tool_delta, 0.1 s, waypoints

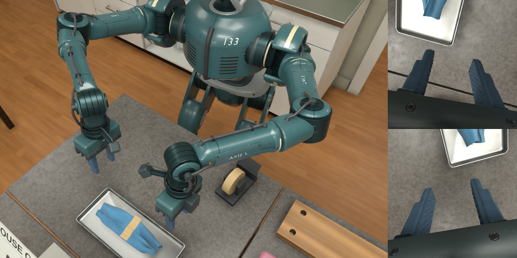R -256 730 468, -8 99 -13, -59 -15 -80, 46. L -47 730 314, -9 99 -12, 59 14 80, 46. Base. Camera 877, -1 78 62, 100 1 0

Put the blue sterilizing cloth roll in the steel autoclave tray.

done
